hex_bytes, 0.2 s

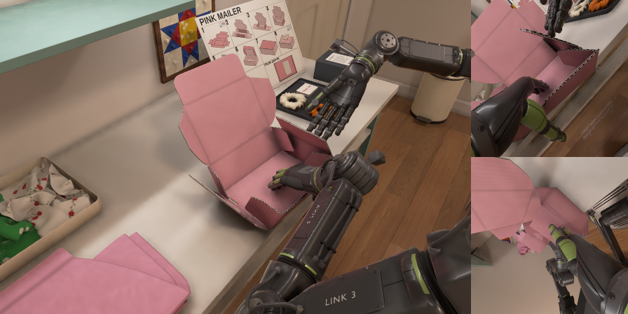R 191 381 672, -69 -24 -68, -17 97 -17, 30, tips 56 104 75, 27 144 96, 4 153 103, -17 145 97, -39 122 87. L 150 585 548, -6 99 8, 55 10 -83, 96, tips 15 12 123, 21 -106 124, 4 -106 125, -13 -107 122, -28 -105 102. Base. Camera 596, 0 64 77, 100 0 0

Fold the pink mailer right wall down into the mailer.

8028118247EE7FE800B3E8008008008008008008077F180280080080080080080080080080080080080014F800800800800800800800800800800800800800800800800800800
